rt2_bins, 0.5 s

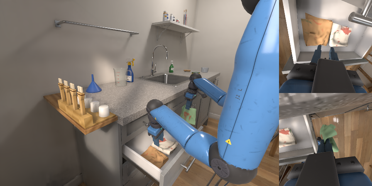R 411 -340 810, 13 -6 -99, 2 -100 6, 6. L 395 53 746, 3 -27 -96, 1 -96 28, 29. Base. Camera 78 554 1199, 64 -70 -31, -73 -68 1

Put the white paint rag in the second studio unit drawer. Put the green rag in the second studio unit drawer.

0 132 153 95 108 139 126 243 120 156 147 146 123 130 175 128 128 128
